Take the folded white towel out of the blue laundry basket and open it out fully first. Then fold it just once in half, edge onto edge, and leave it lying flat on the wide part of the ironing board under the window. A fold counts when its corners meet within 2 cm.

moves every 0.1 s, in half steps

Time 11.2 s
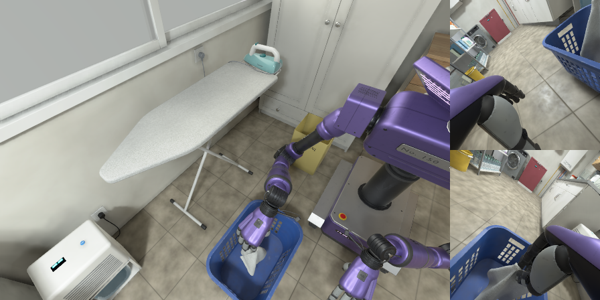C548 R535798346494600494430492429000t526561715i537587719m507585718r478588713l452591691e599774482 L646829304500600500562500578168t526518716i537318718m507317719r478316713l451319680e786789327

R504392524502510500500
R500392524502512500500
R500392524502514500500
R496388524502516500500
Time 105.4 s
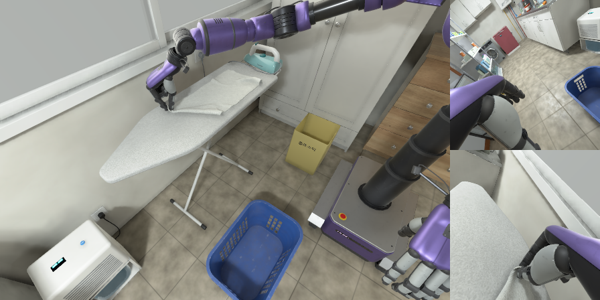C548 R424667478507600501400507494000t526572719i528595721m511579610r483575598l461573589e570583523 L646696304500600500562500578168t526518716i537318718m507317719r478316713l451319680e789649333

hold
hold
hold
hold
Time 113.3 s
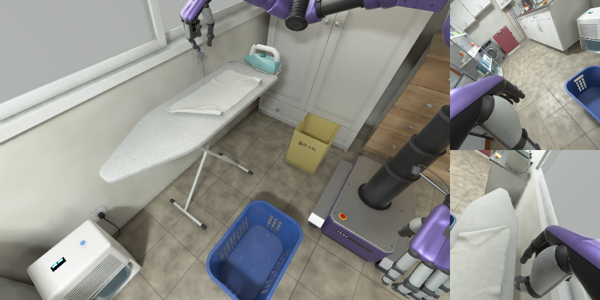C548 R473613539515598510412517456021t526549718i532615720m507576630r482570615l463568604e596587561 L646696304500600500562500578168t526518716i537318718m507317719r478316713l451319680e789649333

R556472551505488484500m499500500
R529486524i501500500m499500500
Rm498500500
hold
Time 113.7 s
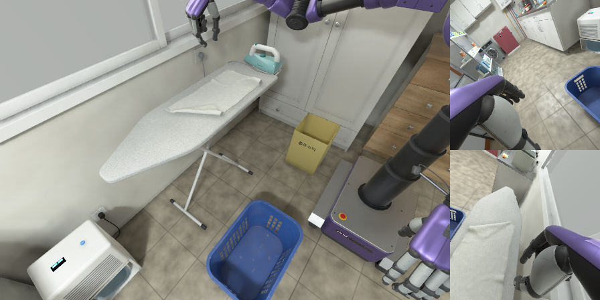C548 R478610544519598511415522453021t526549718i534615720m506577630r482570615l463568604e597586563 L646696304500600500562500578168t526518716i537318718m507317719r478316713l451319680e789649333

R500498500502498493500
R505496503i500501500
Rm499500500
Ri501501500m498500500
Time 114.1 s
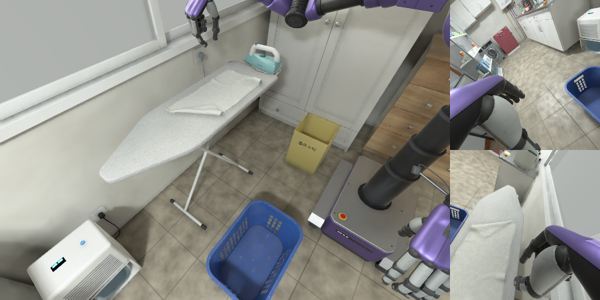C548 R478610544521597512415524452021t526549718i535615720m505577631r482570615l463568604e595584563 L646696304500600500562500578168t526519716i537318718m507317719r478316713l451319680e789649333

R502504493
R508520458497492503500
R513540420495484506500e505526488
R517554400494480508500e508536485
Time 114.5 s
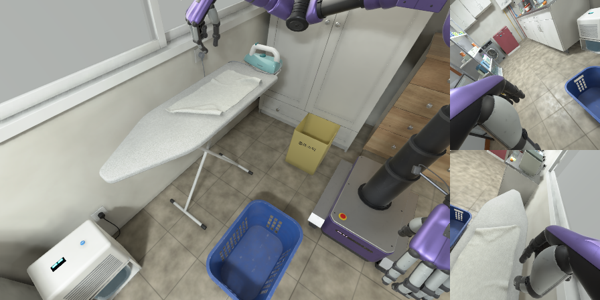C548 R479616533518598512419522446021t526549718i536615720m504577630r482570615l463568604e597588562 L646696304500600500562500578168t526518716i537318718m507317719r478316713l451319680e789649333

R518554398494480506500
R519552400490480507500
R517552400488482508500
R516554398488482508500
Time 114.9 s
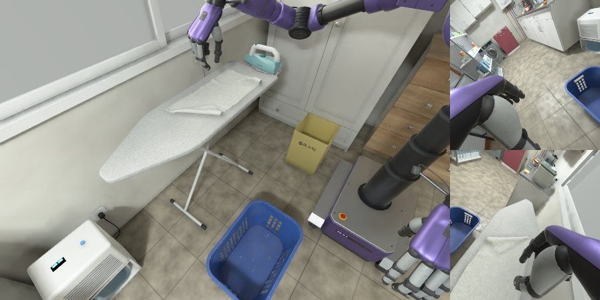C548 R482627511511599511426516435021t526549718i536615720m504577630r482570615l463568604e601597559 L646696304500600500562500578168t526519716i537318718m507317719r478316713l451319680e789649333

R516552398487480506500
R517552400487480506500
R517552400486482509500
R517554402486482509500
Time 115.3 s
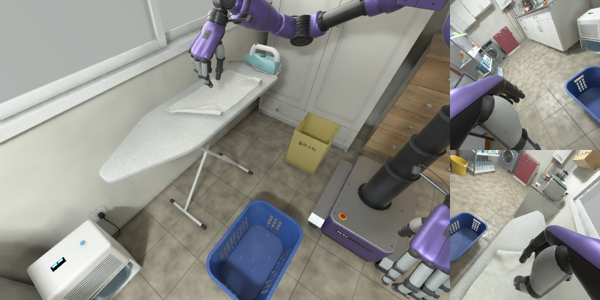C548 R484639490506599508436510424021t526549718i536615720m504577630r482570615l463568604e602604554 L646696304500600500562500578168t526518716i537318718m507317719r478316713l451319680e789649333

R517554407488482508500
R514560418488482508500
R511566429488484508500
R511568442489486506500
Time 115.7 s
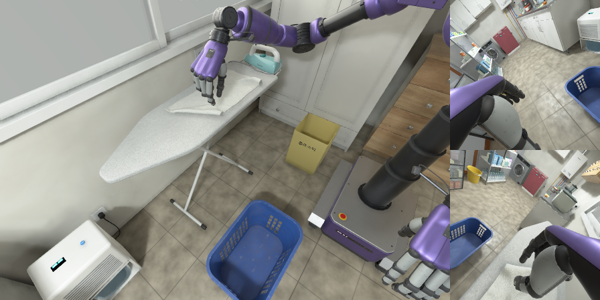C548 R486652472502600504446505416021t526549718i536615720m504577630r482570615l463568604e604611548 L646696304500600500562500578168t526518716i537318718m507317719r478316713l451319680e789649333

R508566453491486505500
R506558467491490505500
R506548479493494504500
R504538492
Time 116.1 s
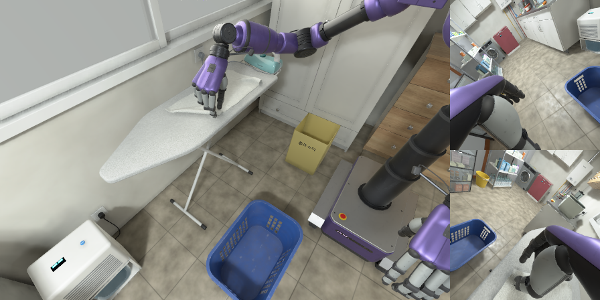C548 R487664466501600502453502412021t526549718i536615720m504577630r482570615l463568604e606616544 L646696304500600500562500578168t526519716i537318718m507317719r478316713l451319680e789649333

R504530499
R503518501i498500500m500500499
Ri497500500m502500500
Ri496500500m503500500
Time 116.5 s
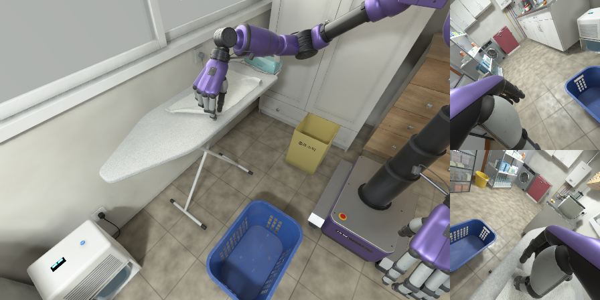C548 R487667465500600501452501412021t526548718i534615720m505576630r482570615l463568604e607618544 L646696304500600500562500578168t526518716i537318718m507317719r478316713l451319680e789649333

Ri496500500m503500500
Rt500504500i495499499m502500500
Rt501505500i496497499m502500500
hold
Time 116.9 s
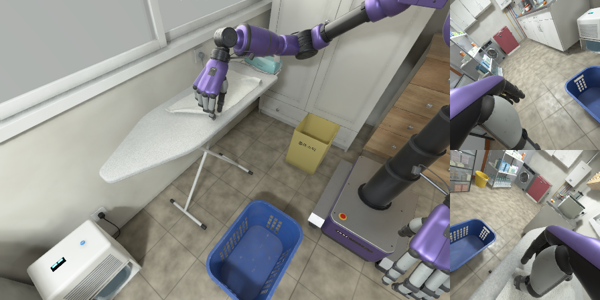C548 R487667466500600501452501412019t526550718i529614719m509576630r482570615l463568604e608618544 L646696304500600500562500578168t526518716i537318718m507317719r478316713l451319680e789649333

Rt500506500i498497500
Rt500506500m501500501
Rt500501499i498497500
Ri499496500
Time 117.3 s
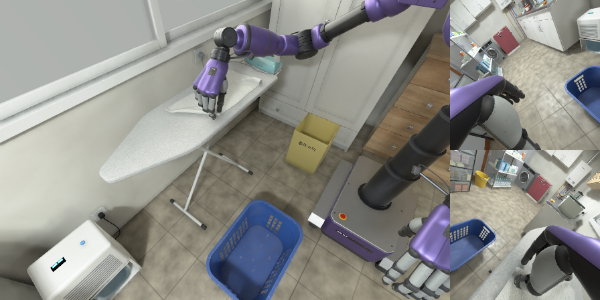C548 R487667466500600501452501412016t526552718i528612720m510576630r482570615l463568604e607618544 L646696304500600500562500578168t526519716i537318718m507317719r478316713l451319680e789649333

Ri499495500
Ri499495500m501501500
Rt501500501i500494500
Ri500494500
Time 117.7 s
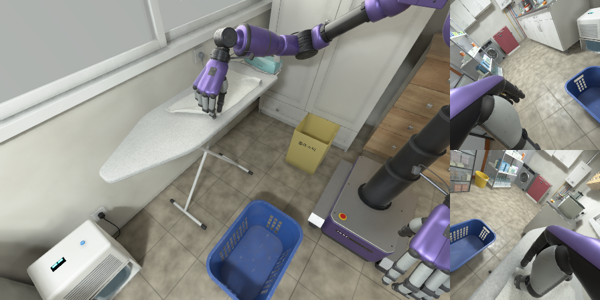C548 R487667466500600501452500412014t526551718i527606720m511576630r482570615l463568604e608618544 L646696304500600500562500578168t526518716i537318718m507317719r478316713l451319680e789649333

Rt500499500i500494500
Ri500494500
Ri501494500
Ri501493500
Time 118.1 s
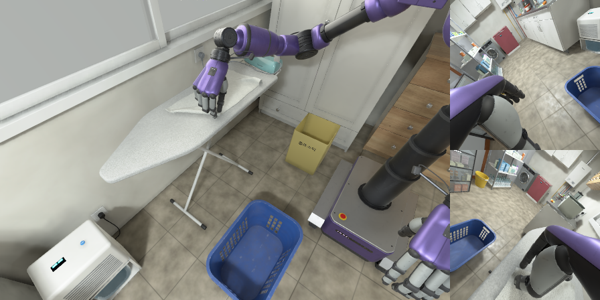C548 R487667465500600501452500412011t526551717i528598720m511576630r482570615l463568604e608618544 L646696304500600500562500578168t526518716i537318718m507317719r478316713l451319680e789649333

Ri501493499
Ri501493499
Ri501494499
hold
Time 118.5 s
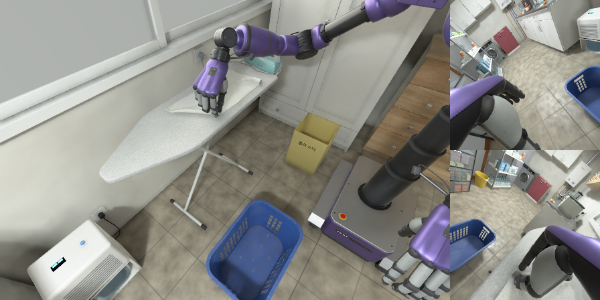C548 R487667465500600501452500412006t526551717i529590719m511576630r482570615l463568604e608618544 L646696304500600500562500578168t526518716i537318718m507317719r478316713l451319680e789649333

Ri500496500
Rt501513498i501491497m500500497r500501498l500500499
Rt503525494i504479492m500499494r500500495l500500496
Rt504535489i506471486r500500495l501501495
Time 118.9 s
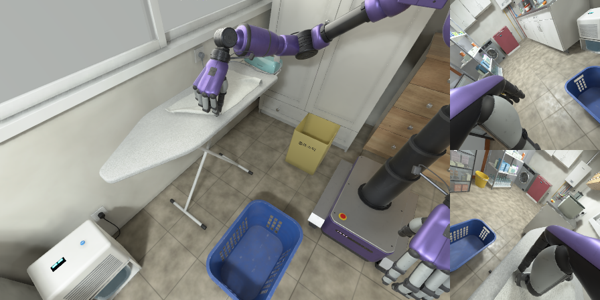C548 R487667466500600501452500412000t527557717i531584718m511576626r482570612l463569601e608618544 L646696304500600500562500578168t526518716i537318718m507317719r478316713l451319680e789649333

Rt503531490i505472488m500500494r500500495l502501496
Rt503531490m500500494r500501495l501501496
Rt503531490i505472488m500500494r500501495l501501496
Rt503535489i505471487m500500495r500501495l500501496
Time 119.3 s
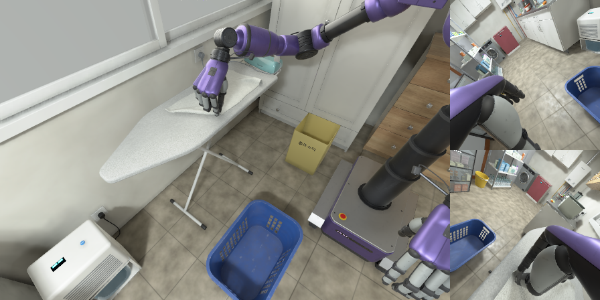C548 R487667465500600501452500412000t527556717i531582718m511576618r483571606l463570596e608618544 L646696304500600500562500578168t526518716i537318718m507317719r478316713l451319680e789649333

R501498504m500500495r500501495l500501496
R499480511m500500495r500501495l500501496
R497460518500498500500t503536488m500501495r500501495l500501496
R495446523500496500500r499502497l500501497
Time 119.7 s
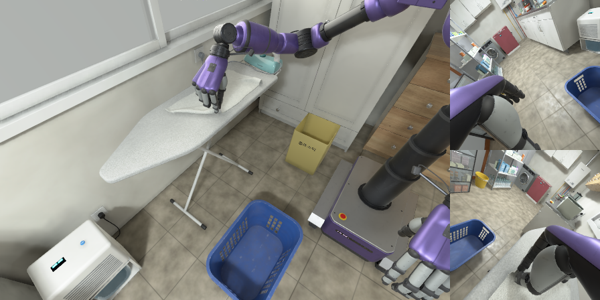C548 R486662468499600500453500412000t527557718i531583718m511577612r483572600l462572590e607616545 L646696304500600500562500578168t526518716i537318718m507317719r478316713l451319680e789649333

R493446523499496498500m500502497r499502498l500502498
R492450528499496498500m500502498r499503498
R491454537499494498500
R490456547499492498500
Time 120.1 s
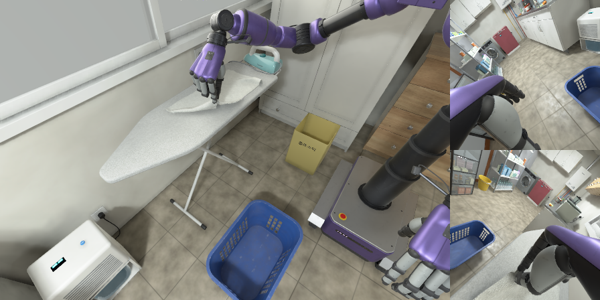C548 R484652475499600500456499410000t527557718i531583718m511579609r482575598l461574589e604611548 L646696304500600500562500578168t526518716i537318718m507317719r478316713l451319680e789649333

R490460554501492497500r500501499
R485462559501492497500
R484468562501492497500
R484474564501492497500
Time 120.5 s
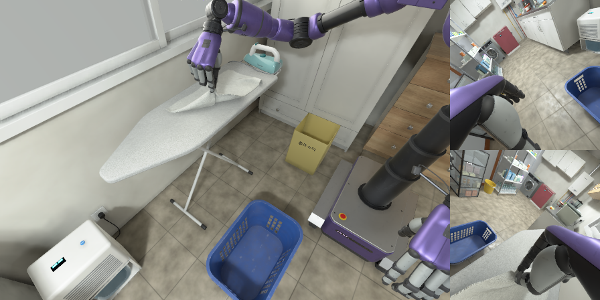C548 R481645487499600499462499407000t527557718i531583718m511579609r483575598l461574589e601606551 L646696304500600500562500578168t526518716i537318718m507317719r478316713l451319680e789649333

R487482565502492499500
R488494567504494499500
R488506567504494499500
R489518564503494497500
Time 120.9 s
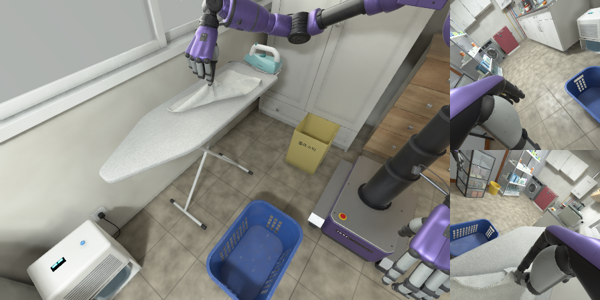C548 R478645501499600499467499405000t527557718i531583718m511579609r483575598l461574589e598601553 L646696304500600500562500578168t526518716i537318718m507317719r478316713l451319680e789649333

R487526565504494499500
R488528562504496499500
R492530559502496499500
R494534552
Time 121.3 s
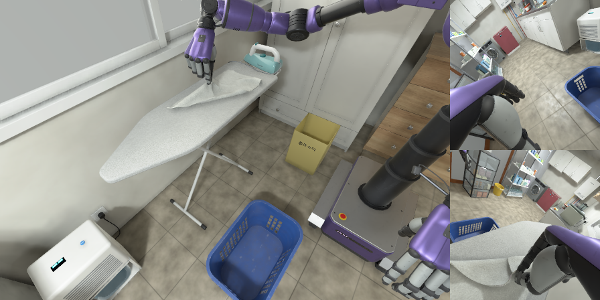C548 R475651513501600498471498404000t527557718i531583718m511579609r483575598l461574589e596597554 L646696304500600500562500578168t526518716i537318718m507317719r478316713l451319680e789649333

R495536544504498501500
R497540537
R498538528
R501522516
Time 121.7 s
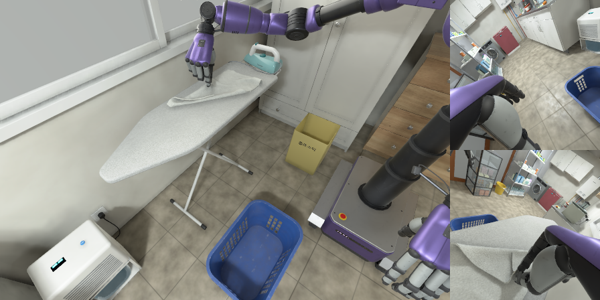C548 R474660521501600499472499404000t527557718i531583718m511579609r483575598l461574589e595596553 L646696304500600500562500578168t526518716i537318718m507317719r478316713l451319680e789649333

R502506506
hold
hold
hold
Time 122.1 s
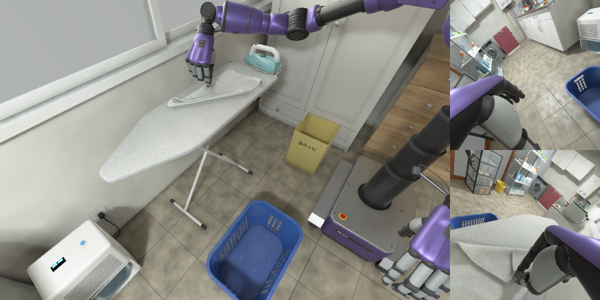C548 R474660521500600500472500404000t527557718i531583718m511579609r483575598l461574589e595596554 L646696304500600500562500578168t526518716i537318718m507317719r478316713l451319680e789649333

hold
hold
R504498501
hold
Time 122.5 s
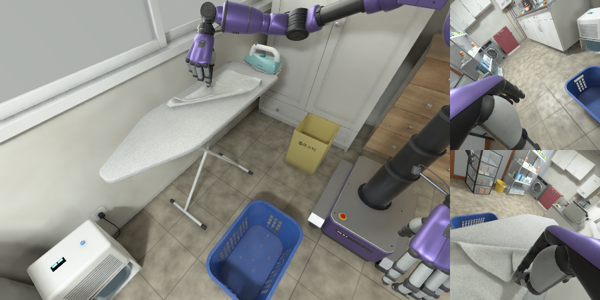C548 R474660521500600500472500404000t527557718i531583718m511579609r483575598l461574589e596597554 L646696304500600500562500578168t526518716i537318718m507317719r478316713l451319680e789649333

hold
hold
hold
R515500483500502500500
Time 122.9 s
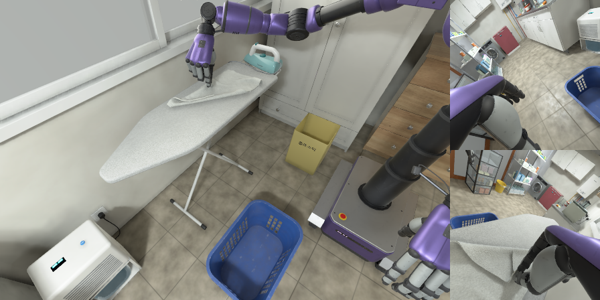C548 R474660521500600500471500404000t527557718i531583718m511579609r483575598l461574589e596597554 L646696304500600500562500578168t526518716i537318718m507317719r478316713l451319680e789649333

R526502464500506500500
R534504454501506502500
R531502452498506501500
R528504456497506499500
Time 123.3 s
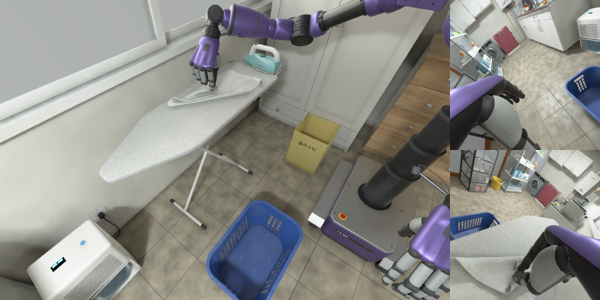C548 R480661511499600502466501406000t527557718i531583718m511579609r483575598l461574589e603604555 L646696304500600500562500578168t526518716i537318718m507317719r478316713l451319680e789649333

R525506454497508499500
R523508455497510499500
R522506455496510499500
R520506456496510499500
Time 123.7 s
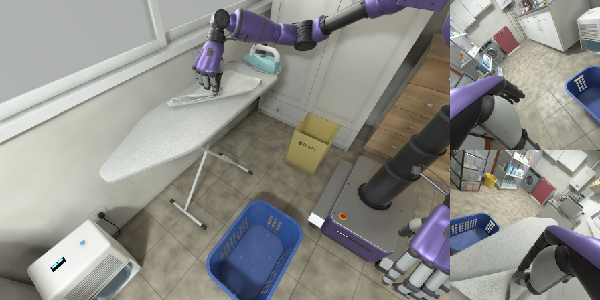C548 R484662502500600501459501409000t527557718i531583718m511579609r483575598l461574589e608610554 L646696304500600500562500578168t526518716i537318718m507317719r478316713l451319680e789649333

R518506459497510499500
R513504475498506501500
R506498492
hold
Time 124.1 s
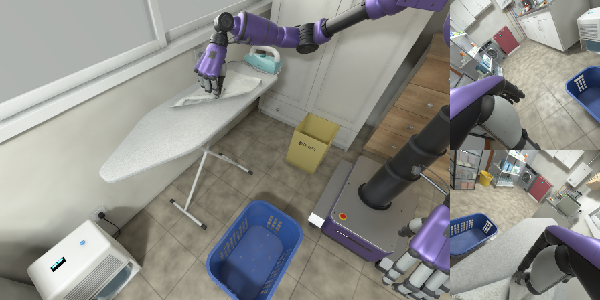C548 R486663497499600502455501411000t527557718i531583718m511579609r483575598l461574589e611614553 L646696304500600500562500578168t526518716i537318718m507317719r478316713l451319680e789649333

hold
R503498501497500499500
hold
R503498501t502531490i503478490m500499502r500500501l501499502
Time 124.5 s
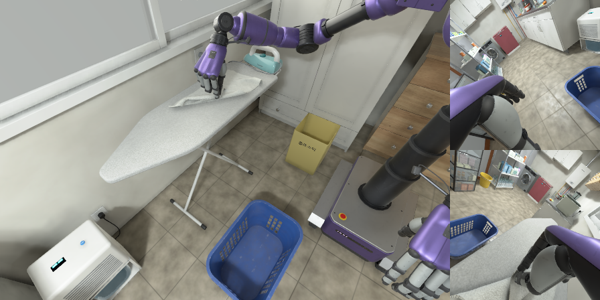C548 R486663497500600500455500411000t527557718i531583718m511579609r483575598l461574589e611614553 L646696304500600500562500578168t526518716i537318718m507317719r478316713l451319680e789649333

Rt501515496i499500498m500498509r500500506l500500505
Rt500499499i496522502m500497514r500496514l502496511
Rt499492500i495527502m500500511r500497509l502496512
Rt500488501i496525501m500500505r500499505l501497508
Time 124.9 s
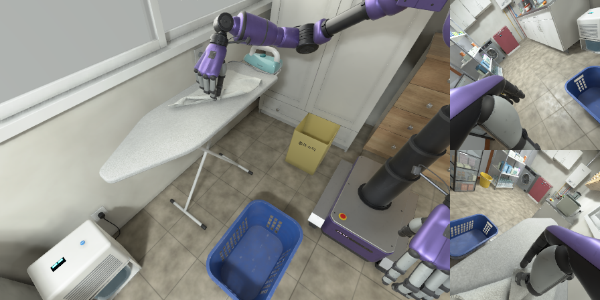C548 R486663497500600500455500411011t526555717i527607720m511577623r483571610l463569601e611614553 L646696304500600500562500578168t526518716i537318718m507317719r478316713l451319680e789649333

Rt500493501i498513500m499500504r500500504l500499504
Ri499503499m499500504l500499502
Ri500499500m499500504r500500504
Rm500500503r500499503l501500501
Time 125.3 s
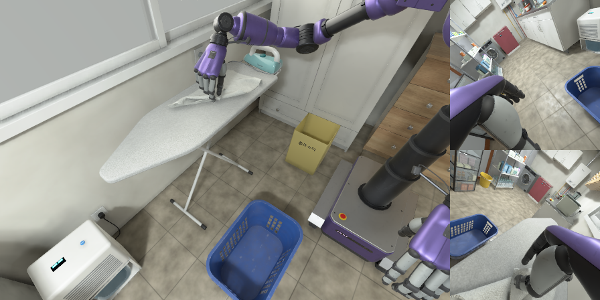C548 R486663497500600500455500411018t526551717i527614720m511576628r483571614l462568604e611614553 L646696304500600500562500578168t526519716i537318718m507317719r478316713l451319680e789649333

Rm500500503
hold
hold
hold
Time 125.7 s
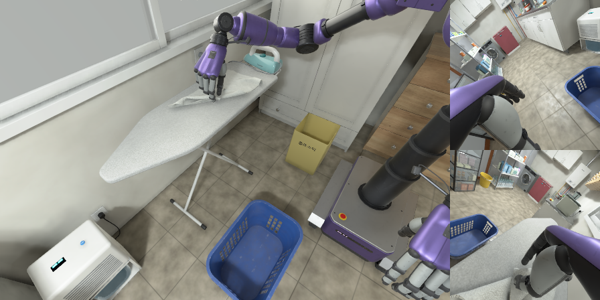C548 R486663497500600500455500411018t526551717i527613720m511576630r483570616l463568604e611614553 L646696304500600500562500578168t526518716i537318718m507317719r478316713l451319680e789649333

hold
hold
R502496499
hold
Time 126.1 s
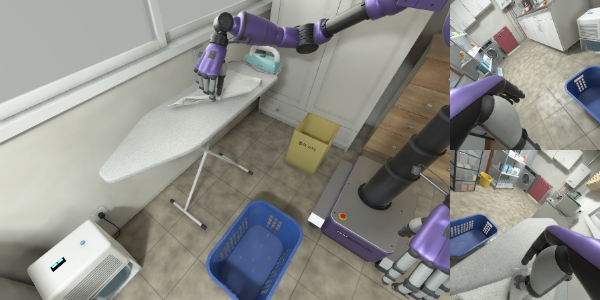C548 R486663497500600500455500411018t526551717i527613720m511576630r483570616l463568604e611614553 L646696304500600500562500578168t526518716i537318718m507317719r478316713l451319680e789649333

hold
hold
hold
hold
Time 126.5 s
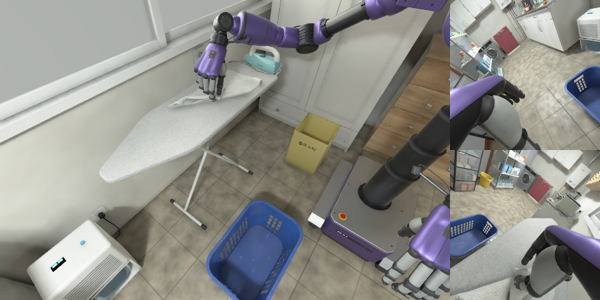C548 R486663497500600500455500411018t526551717i527613720m511576630r483570616l463568604e611614553 L646696304500600500562500578168t526518716i537318718m507317719r478316713l451319680e789649333

R501468502
R501436502500502500500
R495422506500508500500
R492436509501512497500
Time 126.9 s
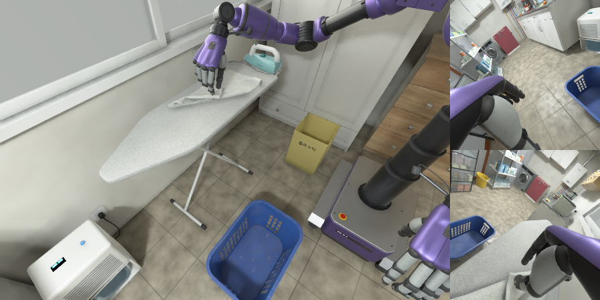C548 R486651497500600501451500413018t526551717i527613720m511576630r483570616l463568604e610611554 L646696304500600500562500578168t526518716i537318718m507317719r478316713l451319680e789649333

R485450511503518497500
R480458515503524495500
R478462517503530495500i500499500m499500500
R475462520503532497500
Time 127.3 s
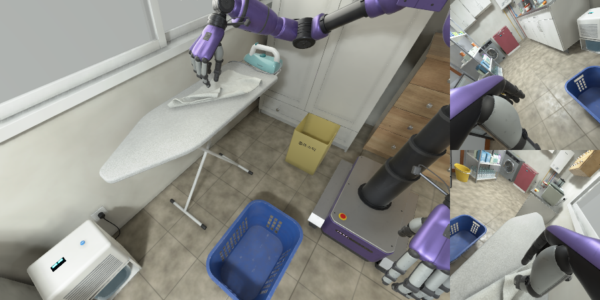C548 R481642501504600502435504424018t526551717i527613720m511576630r483570616l463568604e607608555 L646696304500600500562500578168t526518716i537318718m507317719r478316713l451319680e789649333

R475466520506532498500i501499500
R473470521506534498500m499500500
R473470521506534498500
R473468521506534498500m499500500
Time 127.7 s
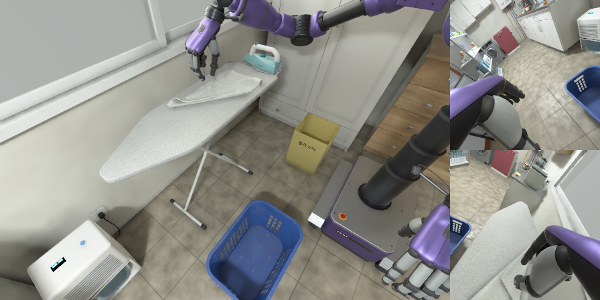C548 R475636505508600504418509443017t526551717i528612720m510576630r483570616l463568604e603604555 L646696304500600500562500578168t526518716i537318718m507317719r478316713l451319680e789649333

R475470520504532499500i501500499m499500500
R474472519504532499500m498500500
R472474517506534498500i501501500
R471474515506534498500i501501501m498500500e462462491
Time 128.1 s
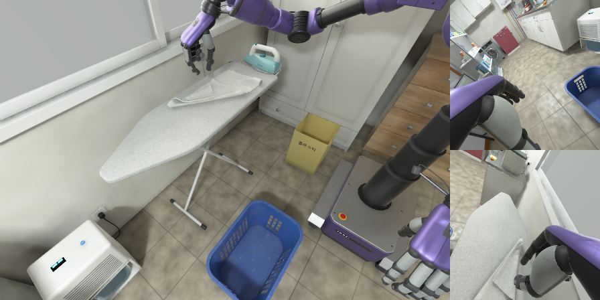C548 R469631509513599503407513466017t526551717i530612719m508576630r483570616l463568604e599600554 L646696304500600500562500578168t526519716i537318718m507317719r478316713l451319680e789649333

R471476513504534499500i502501501m498500500e462462491
R473478513504530501500
R484486509503518501500m498500500
Ri501501500
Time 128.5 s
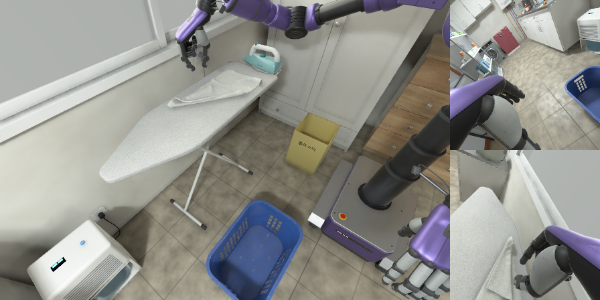C548 R464627511515599502402515484017t526551718i532612720m506577630r483570616l463568604e594594553 L646696304500600500562500578168t526518716i537318718m507317719r478316713l451319680e789650333

R503500503501500504500m498500500
hold
R504504499i501501500m498500500
R518530492500498506500
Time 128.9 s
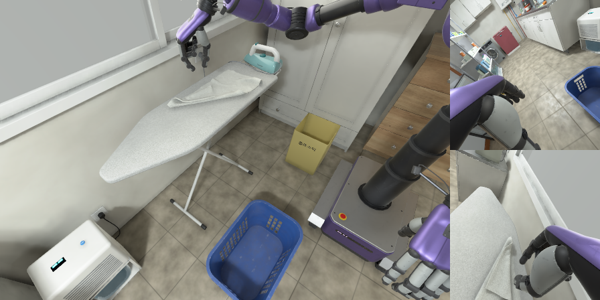C548 R465628511513599502402513484017t526551718i535611720m505577630r483570616l463568604e595595554 L646696304500600500562500578168t526519716i537318718m507317719r478316713l451319680e789649333

R536558489498496513500m498499500
R548576491497496516500i501501500m498499500
R548576491497496516500
R543578489495496512500m498500500
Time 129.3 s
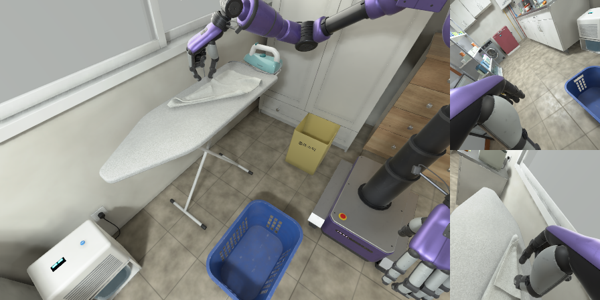C548 R473643509500600501402500482017t526551718i537611720m503576630r483570616l463568605e610612555 L646696304500600500562500578168t526518716i537318718m507317719r478316713l451319680e789649333

R536578489497496509500
R527576492496498508500
R519570494497498505500
R512560498497498503500
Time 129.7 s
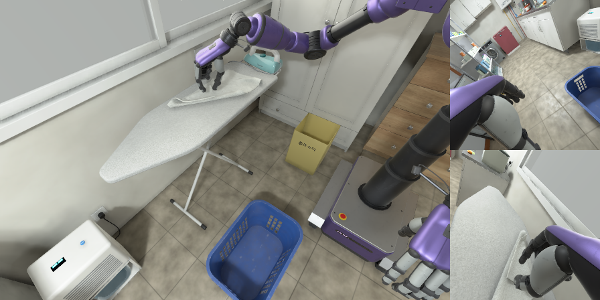C548 R477658507494600500402494480017t526551718i537611720m503576630r483570616l463568605e624623553 L646696304500600500562500578168t526519716i537318718m507317719r478316713l451319680e789649333

R506546500499500503500
R505536503
R503526501
R504514501i498501500m501500500
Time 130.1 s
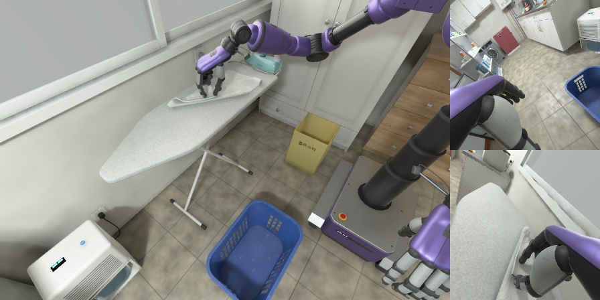C548 R477666507493600499402493480017t526551717i537611720m503576630r483570616l463568605e628626552 L646696304500600500562500578168t526518716i537318718m507317719r478316713l451319680e789649333

Rt501508498i496499498m503500498r500500498l500500498
R503500501t501518496i496489496m504499494r500500495l501500495
Rt502526493i498479493m503499494r500500495
Rt502524492i500478492m503500494r500500495l501501496
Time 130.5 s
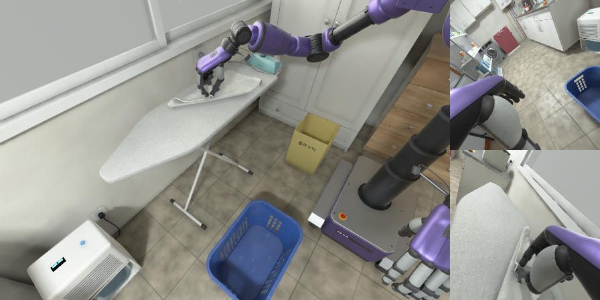C548 R477666507493600499402493480000t528570713i533598715m507575624r483570611l463568600e628626552 L646696304500600500562500578168t526518716i537318718m507317719r478316713l451319680e789649333

Rt501513496i499487496m502500494r500500495l501501496
Rt500505499i498495499m502500495r500501495l501501496
Rt500501500i498498500m501500495r500501495l501501496
Rt500499501i498501501m501500495r499501495l500501496
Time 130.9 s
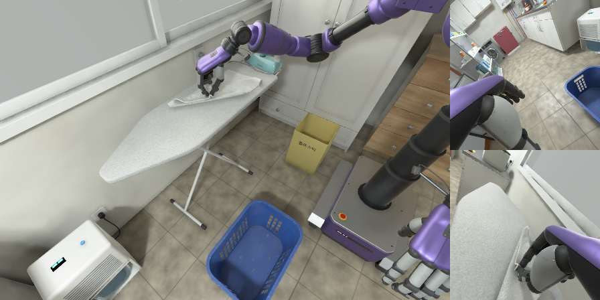C548 R477666507493600499402493480000t527570713i531598715m510576617r483571605l463570595e628626552 L646696304500600500562500578168t526518716i537318718m507317719r478316713l451319680e789649333

Rt500497502i498502502m501500495r499501495l500501496
Rt500495502i498504502m501501495r499501495l500501496
Rt500496502i498505502r500502497l500501497
Rt500497502m500502498r500503499l500501499
